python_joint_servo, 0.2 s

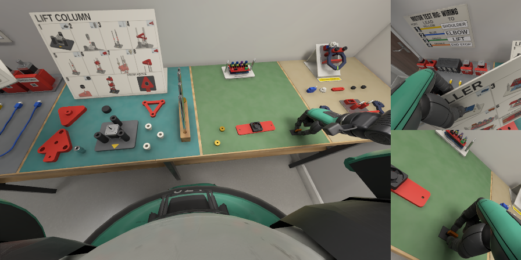R joints 53 118 -85 130 52 -18 42, 315 -439 876, 0 0 -100, 100 0 0, 1, tips 15 35 124, 16 58 126, 6 44 74, -10 40 66, -22 39 60. L joints 124 80 -54 65 66 -115 17, 344 626 1323, 7 -27 -96, -79 -60 11, 0, tips 15 -35 124, 20 -48 125, 4 -48 124, -13 -48 122, -28 -49 109. Torso joints 277. Base. Head -6 56. Camera 108 -7 1314, 48 -6 -87, -10 -99 1
right.servo_j([0.916, 2.066, -1.489, 2.272, 0.909, -0.320, 0.729])
right.gripper.move(0.001)
right.move_thumb(0.015, 0.035, 0.124)
right.move_index(0.016, 0.058, 0.126)
right.move_middle(0.006, 0.044, 0.074)
right.move_ring(-0.010, 0.040, 0.066)
right.move_little(-0.022, 0.039, 0.060)
left.servo_j([2.166, 1.396, -0.948, 1.136, 1.152, -2.012, 0.304])
left.gripper.move(0.000)
left.move_thumb(0.015, -0.035, 0.124)
left.move_index(0.020, -0.048, 0.125)
left.move_middle(0.004, -0.048, 0.124)
left.move_ring(-0.013, -0.048, 0.122)
left.move_little(-0.028, -0.049, 0.109)
torso.move(0.277)
base.move(0.000, 0.000, 0.000)
head.move(-0.101, 0.971)

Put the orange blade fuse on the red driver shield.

right.servo_j([0.906, 2.079, -1.474, 2.280, 0.928, -0.317, 0.718])
right.gripper.move(0.000)
right.move_thumb(0.015, 0.039, 0.124)
right.move_index(0.017, 0.053, 0.126)
right.move_middle(0.006, 0.043, 0.074)
right.move_little(-0.021, 0.039, 0.060)
left.servo_j([2.168, 1.395, -0.947, 1.135, 1.150, -2.014, 0.304])
left.move_thumb(0.016, -0.057, 0.116)
left.move_index(0.019, -0.031, 0.117)
left.move_middle(0.005, -0.044, 0.121)
left.move_ring(-0.012, -0.046, 0.122)
left.move_little(-0.027, -0.050, 0.109)
